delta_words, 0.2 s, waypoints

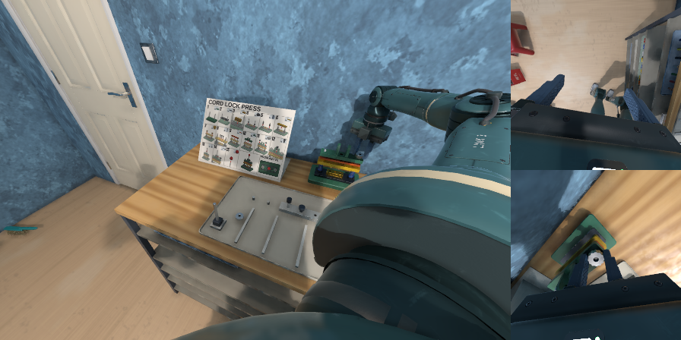R 395 384 590, 0 100 0, 61 0 -80, 28. L -448 281 -38, -14 98 11, 62 0 79, 110. Base. Head -42 38. Camera 1358, 0 62 79, 100 0 0

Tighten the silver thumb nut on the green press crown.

R down 1 away 1 cw 7 close 28 L right 0 B500500500 E500500
